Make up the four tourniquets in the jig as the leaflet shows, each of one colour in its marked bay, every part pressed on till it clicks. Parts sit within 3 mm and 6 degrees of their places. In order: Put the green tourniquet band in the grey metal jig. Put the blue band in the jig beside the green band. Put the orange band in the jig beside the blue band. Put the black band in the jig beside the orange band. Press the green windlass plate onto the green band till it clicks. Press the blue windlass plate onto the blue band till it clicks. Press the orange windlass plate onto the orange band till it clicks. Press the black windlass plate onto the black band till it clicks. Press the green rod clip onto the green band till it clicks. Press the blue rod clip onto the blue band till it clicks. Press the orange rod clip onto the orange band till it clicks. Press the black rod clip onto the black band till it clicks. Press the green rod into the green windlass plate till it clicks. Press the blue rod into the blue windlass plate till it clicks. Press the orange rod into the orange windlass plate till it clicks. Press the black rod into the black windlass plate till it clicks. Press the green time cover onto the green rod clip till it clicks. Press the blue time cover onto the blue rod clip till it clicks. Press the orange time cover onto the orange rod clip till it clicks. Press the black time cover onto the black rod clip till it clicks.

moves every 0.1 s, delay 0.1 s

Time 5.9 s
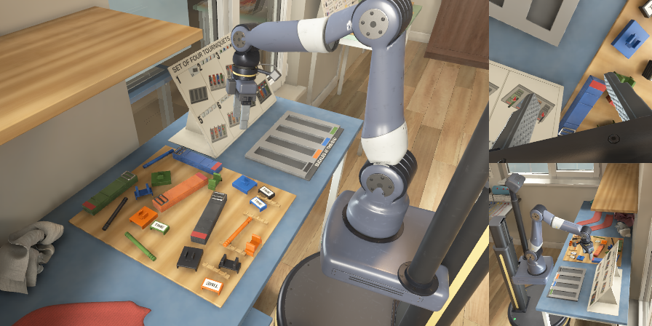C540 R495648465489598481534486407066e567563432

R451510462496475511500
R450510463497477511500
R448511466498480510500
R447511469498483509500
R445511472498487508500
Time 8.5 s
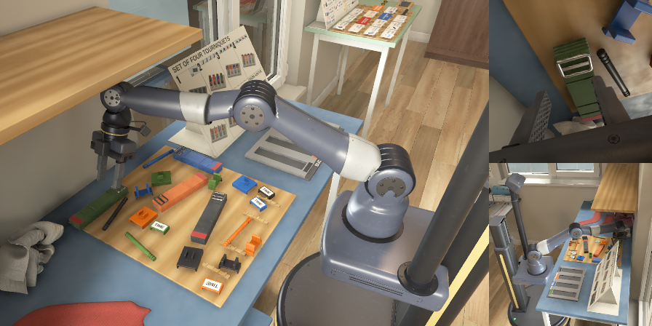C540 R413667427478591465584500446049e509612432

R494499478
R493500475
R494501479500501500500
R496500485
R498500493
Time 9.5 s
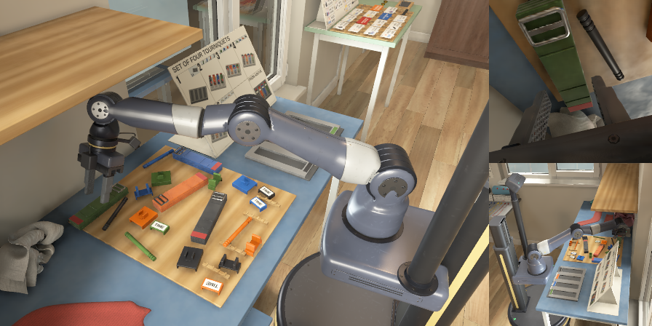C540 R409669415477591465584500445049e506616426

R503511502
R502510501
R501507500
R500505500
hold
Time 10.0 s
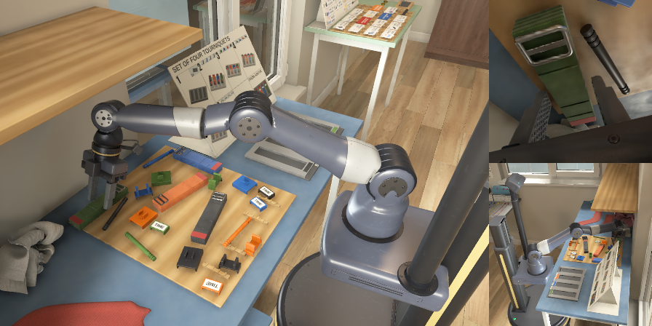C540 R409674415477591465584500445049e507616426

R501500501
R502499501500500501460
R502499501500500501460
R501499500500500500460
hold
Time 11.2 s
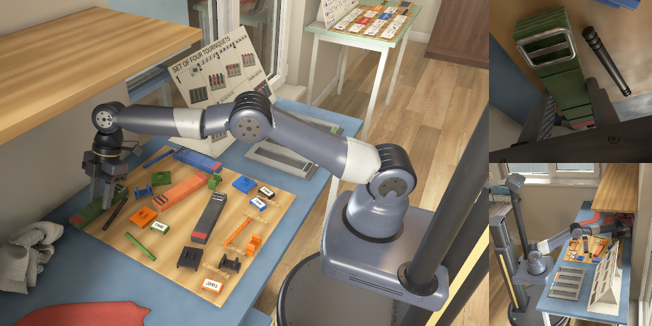C540 R409674415477591465584500445037e507616427

R502478501
R508466504
R517463508
R528474514
R537489519
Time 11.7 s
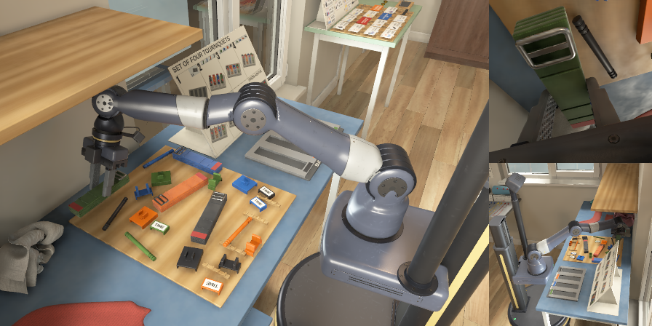C540 R412662417477591465584500445037e510608427

R543496523
R549499526501501499500
R555501529501502499500
R557501530501503499500
R557501530501504498500
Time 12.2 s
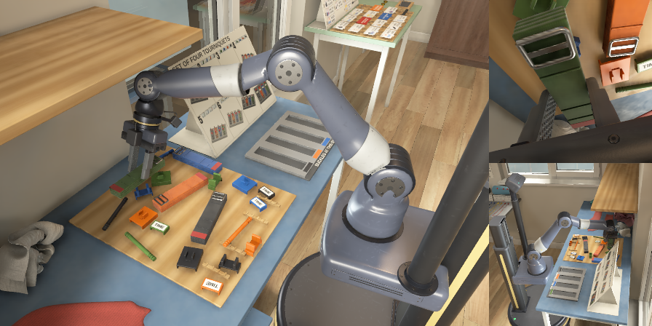C540 R437660429476591465583500444037e530583431

R556502529501505497500
R556502530501507497500
R554502531501509497500
R554502532502511497500
R553502534502512497500
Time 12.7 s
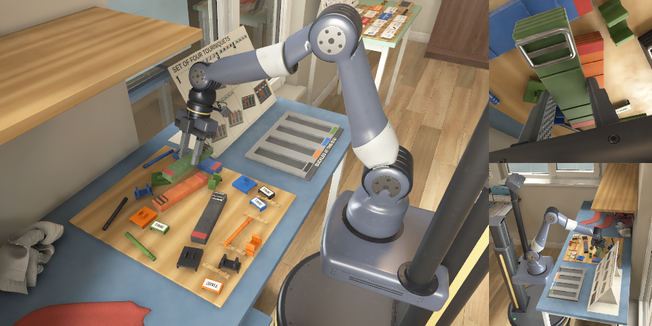C540 R467661445475592470575499434037e551569434

R553502535502514497500
R552503536502517497500
R552503536502519497500
R551502537502520497500
R551502539502522497500
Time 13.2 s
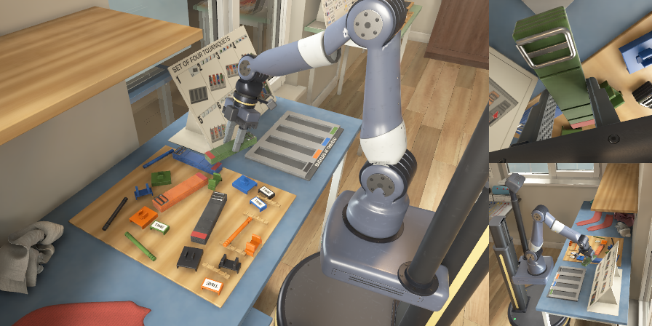C540 R496663463472594480553498415037e570562432

R550502540502524498500
R548501541502525499500
R548501542502527500500
R548501542502527501500
R548502543502527502500
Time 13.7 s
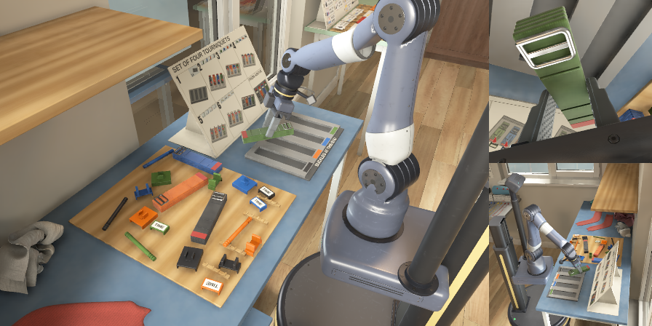C540 R526664486468595499506501400037e583559429

R548502543501527502500
R547502542501526503500
R546503541501525504500
R540504535501521504500
R532505528501515504500
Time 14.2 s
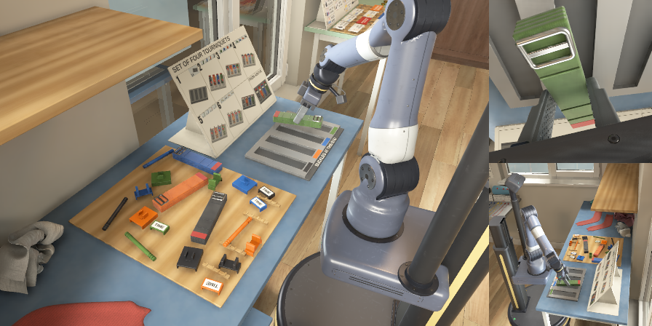C540 R550665506465592515463501407037e587560432

R521509519500509502500
R510509510500505501500
R503505504
R501501501
hold
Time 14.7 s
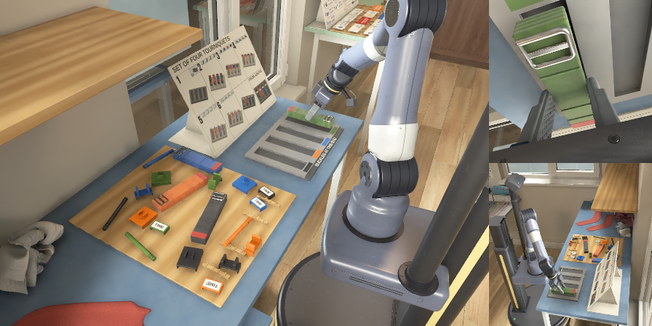C540 R560669514464591521448500414037e588561438

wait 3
R499500499
hold
R499500499
hold
hold
R499504501
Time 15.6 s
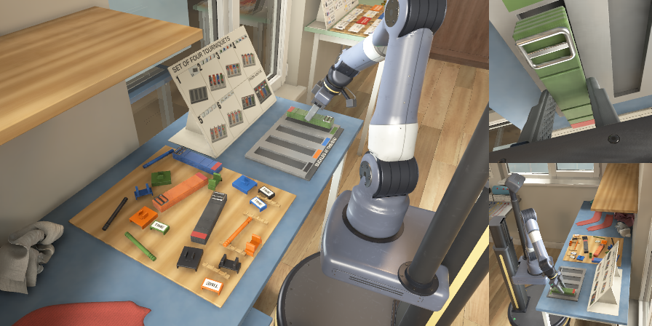C540 R560669514464591521448500414037e588561438

R498509502
R499510502
R500508501
R500507500501501500500
R500506499
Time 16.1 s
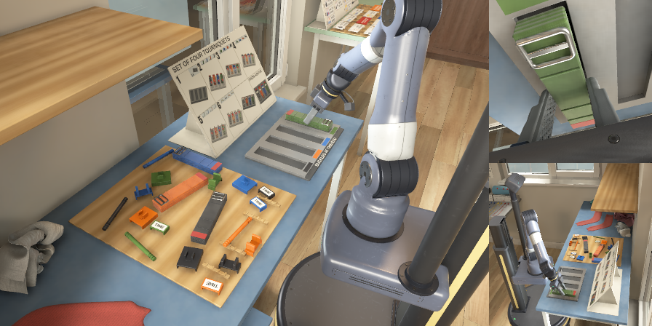C540 R559673515464591522448500414037e588562441

R500505499
R500503500
R499503500
hold
hold
R499503500500499500514
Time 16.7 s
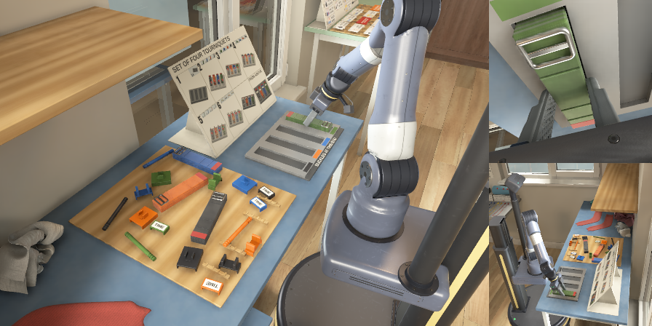C540 R559675515465591522448501415037e588562442

R499503500500499500512
hold
hold
R499496499
R498487498
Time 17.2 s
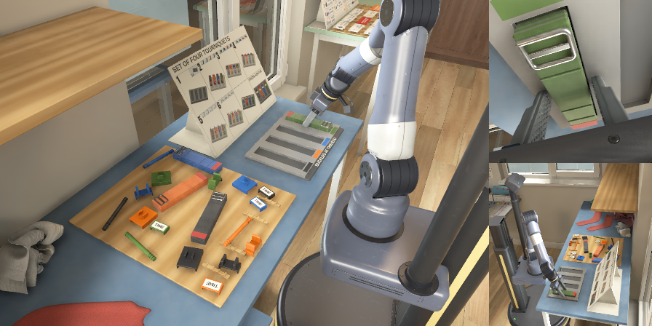C540 R559675515464591522448500414049e588562442

R491481491
R479481479499500498500
R469487468498500496500
R464494462497500496500
R463499460496501496500
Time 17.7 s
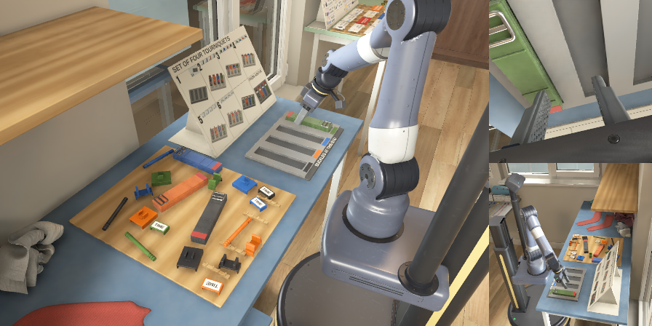C540 R547667502469593520448501414049e587559429

R461499459496501495500
R461499459496500494500
R460500460496500494500
R460499461496500494500
R459499462495500494500
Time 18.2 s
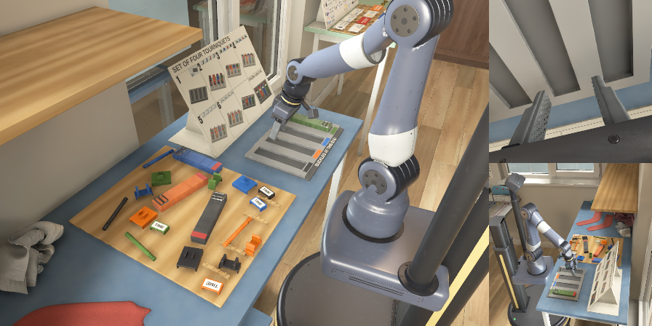C540 R527667483479597514447501415049e585559424

R458499464495500495500
R456499466495500494500
R455499470496500494500
R451500474496500494500
R449500480496500495500
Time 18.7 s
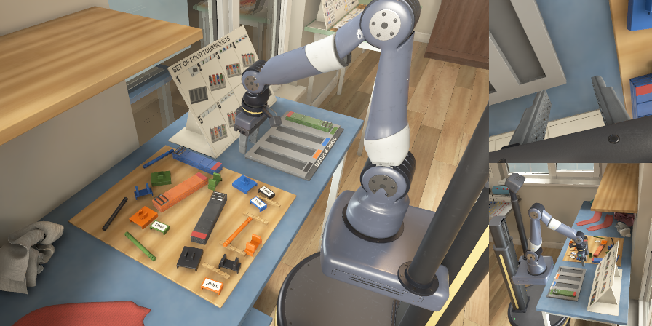C540 R503666465490599507447501415049e573561427

R448500487496500495500
R449500492496500496500
R452501495497500497500
R462504497498500498500
R475508498498500499500
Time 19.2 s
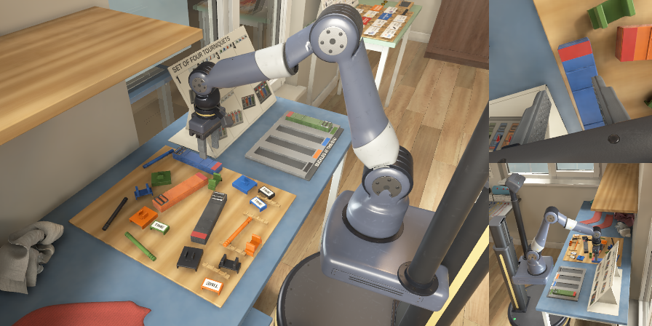C540 R474667460500600501447500415049e546572433

R488508500
hold
R500500500
hold
hold
hold
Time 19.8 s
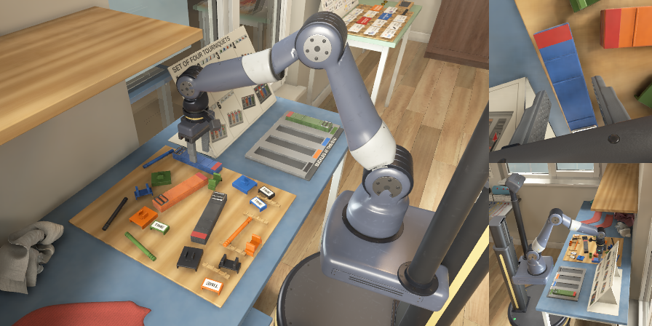C540 R470669459500600500447499415049e543574434

hold
R502499501
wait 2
R501499500
hold
R501500500
R501505500
R501510500500500499500
R501511500
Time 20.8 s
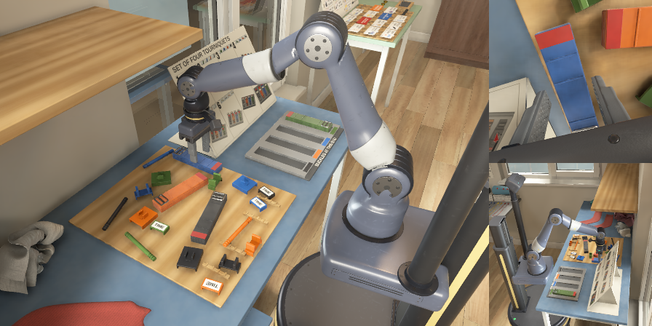C540 R471671460500600500447500415049e542574434

R500510500
R501508500
R501506500
hold
hold
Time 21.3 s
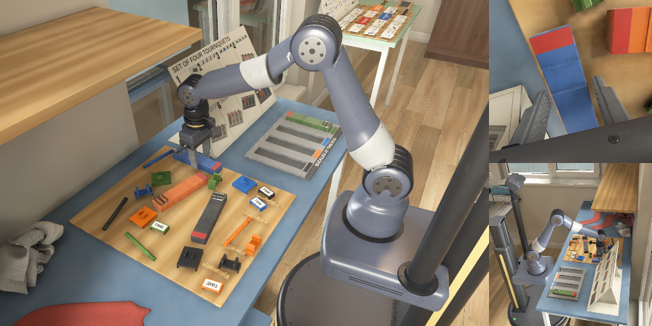C540 R471675460500600500447500415049e540576435

R501499500500500500460
R501500500500500500460
R501500500500500501460
R501500500500500501462
hold
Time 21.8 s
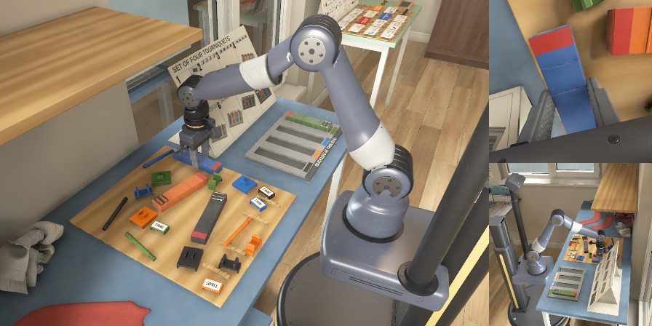C540 R471675460500600500447500415037e541575435

hold
R501490500
R504480498
R513473489500501500500
R524473479
